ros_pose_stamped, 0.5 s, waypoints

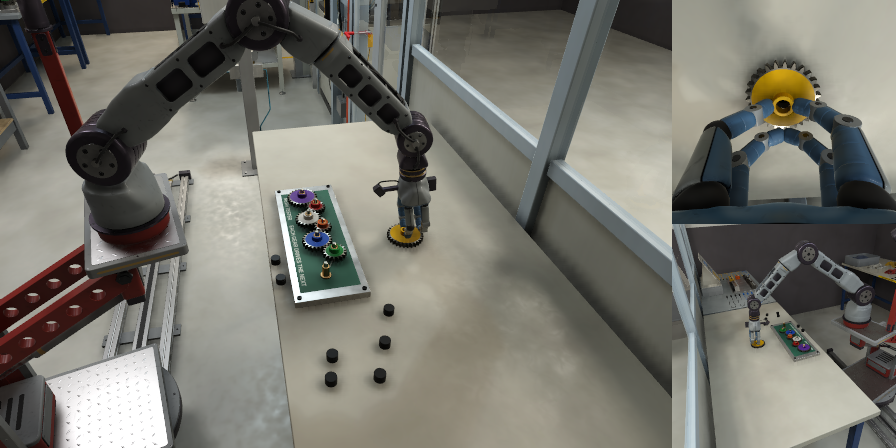R 885 -251 878, 10 -3 -99, 30 95 0, 18, tips 18 -17 146, 18 17 146, -18 4 141, -18 -6 141. Base. Camera 358 -970 1548, 33 73 -60, 91 -41 0
pose: {position: {x: 0.8855, y: -0.2506, z: 0.8782}, orientation: {x: 0.151, y: 0.987, z: -0.009, w: 0.053}}
gripper: {position: 0.0180}
thumb: {thumb_x: 0.0183, thumb_y: -0.0174, thumb_z: 0.1456}
index: {index_x: 0.0184, index_y: 0.0166, index_z: 0.1456}
middle: {middle_x: -0.0184, middle_y: 0.0044, middle_z: 0.1409}
ring: {ring_x: -0.0184, ring_y: -0.0058, ring_z: 0.1409}
base: {forward: 0.0000, left: 0.0000, turn_left: 0.000}

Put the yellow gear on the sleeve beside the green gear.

pose: {position: {x: 0.8835, y: -0.2516, z: 0.8919}, orientation: {x: 0.149, y: 0.987, z: -0.010, w: 0.053}}
gripper: {position: 0.0030}
thumb: {thumb_x: 0.0182, thumb_y: 0.0068, thumb_z: 0.1347}
index: {index_x: 0.0184, index_y: -0.0171, index_z: 0.1280}
middle: {middle_x: -0.0184, middle_y: -0.0157, middle_z: 0.1295}
ring: {ring_x: -0.0184, ring_y: 0.0141, ring_z: 0.1304}
base: {forward: 0.0001, left: 0.0002, turn_left: 0.000}
